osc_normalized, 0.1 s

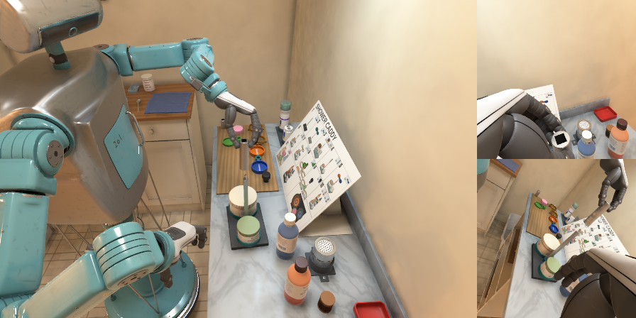R 334 -380 252, 0 0 -100, 50 86 0, 85, tips 15 -3 124, 22 97 125, 4 97 125. L 479 -117 351, 2 -57 -82, -100 -5 0, 19, tips 16 -30 124, 21 -64 125, 4 -63 125. Base. Camera 448 -691 787, 2 76 -65, 100 -5 -3

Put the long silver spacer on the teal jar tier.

[0.000, 0.000, 0.000, 0.000, 0.000, 0.000, -0.78, 0.000, 0.000, 0.000, 0.000, 0.000, 0.000, 0.000, 0.000, 0.000, -0.001, -0.006, -0.032, 0.001, 0.000, 0.009, 0.92, 0.000, 0.000, 0.000, 0.000, 0.000, 0.000, 0.000, 0.000, 0.000, 0.000, 0.000, 0.000]
